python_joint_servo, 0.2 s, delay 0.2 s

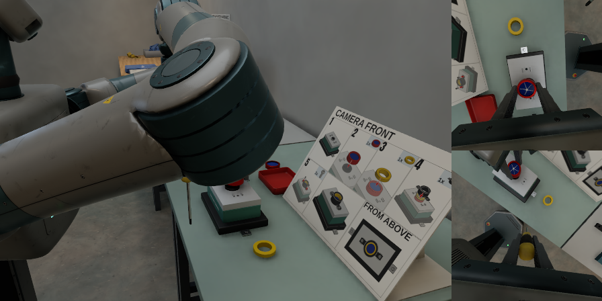R joints 113 22 -75 121 -60 98 -119, 397 -44 238, 0 0 -100, 68 -74 0, 29. L joints 102 40 -89 120 103 -93 6, 502 161 106, 0 0 -100, -96 -27 0, 51. Torso joints 603. Base. Camera 449 -659 511, 3 93 -37, 100 -4 -1
right.servo_j([1.965, 0.391, -1.304, 2.114, -1.042, 1.713, -2.073])
right.gripper.move(0.029)
left.servo_j([1.781, 0.692, -1.549, 2.095, 1.790, -1.623, 0.109])
left.gripper.move(0.051)
torso.move(0.603)
base.move(0.000, 0.000, 0.000)

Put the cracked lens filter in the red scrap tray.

right.gripper.move(0.020)
left.servo_j([1.778, 0.766, -1.571, 1.899, 1.754, -1.661, -0.057])
left.gripper.move(0.041)
